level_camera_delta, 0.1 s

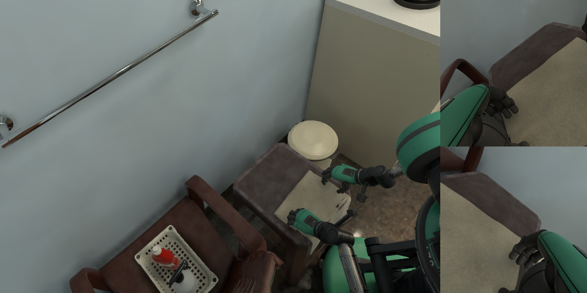R 317 1079 538, -15 99 4, -75 -14 65, 45, tips 15 17 124, 21 77 125, 4 77 126, -13 77 122, -27 79 109. L 182 1081 394, -6 99 15, 67 15 -73, 45, tips 15 -17 125, 21 -77 125, 4 -77 126, -13 -78 122, -27 -80 109. Camera 1611, -10 81 58, 99 12 0

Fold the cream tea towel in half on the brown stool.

R498500501498498497500t500500500i500500501m500500499r500500500l500500500 L499499501498498498501t500500500i500500500m500500500r500500500l500500500
